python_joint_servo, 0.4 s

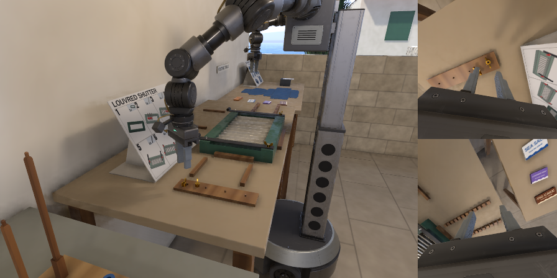R joints 96 75 -111 120 -76 -6 -29, 371 -472 240, 0 0 -100, -29 -96 0, 54. L joints 73 74 -119 62 -46 15 -41, 348 724 96, 0 0 -100, 80 -59 0, 35. Torso joints 944. Base. Camera 31 1357 446, 32 -87 -37, -94 -35 0
right.servo_j([1.678, 1.309, -1.930, 2.099, -1.330, -0.104, -0.503])
right.gripper.move(0.054)
left.servo_j([1.268, 1.292, -2.084, 1.077, -0.800, 0.270, -0.718])
left.gripper.move(0.035)
torso.move(0.944)
base.move(0.000, 0.000, 0.000)

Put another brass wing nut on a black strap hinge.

left.servo_j([1.073, 1.160, -2.081, 0.880, -0.640, 0.378, -0.703])
base.move(0.000, 0.000, -0.001)
